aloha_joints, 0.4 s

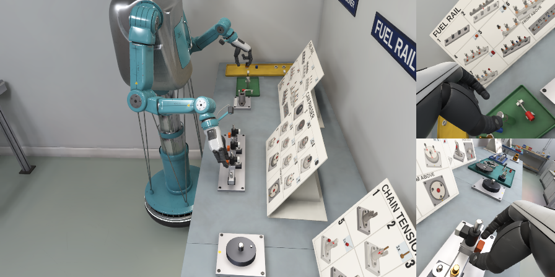R joints -10 18 20 105 -13 -72 86, 353 -533 936, 36 -3 -93, -1 -100 3, 17, tips 15 24 124, 15 69 125, 7 42 67. L joints 6 12 -20 127 -1 -92 23, 400 169 1024, 1 0 -100, -100 1 -1, 22, tips 15 -21 124, 16 -72 125, 7 -44 74. Torso joints 472. Base. Camera 431 -1445 1704, -12 80 -58, 99 11 -6
[0.097, 0.214, -0.343, 2.221, -0.015, -1.597, 0.396, 0.23, 0.015, -0.021, 0.124, 0.016, -0.072, 0.125, 0.007, -0.044, 0.074, -0.168, 0.317, 0.357, 1.833, -0.233, -1.262, 1.496, 0.17, 0.015, 0.024, 0.124, 0.015, 0.069, 0.125, 0.007, 0.042, 0.067, 0.472, 0.000, 0.000, 0.000]

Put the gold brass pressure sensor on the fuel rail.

[0.051, 0.252, -0.244, 2.214, -0.005, -1.563, 0.428, 0.32, 0.015, -0.015, 0.124, 0.016, -0.078, 0.125, 0.007, -0.043, 0.073, -0.212, 0.326, 0.394, 1.943, -0.192, -1.325, 1.458, 0.22, 0.015, 0.022, 0.124, 0.015, 0.073, 0.125, 0.006, 0.043, 0.073, 0.472, 0.000, 0.000, 0.000]
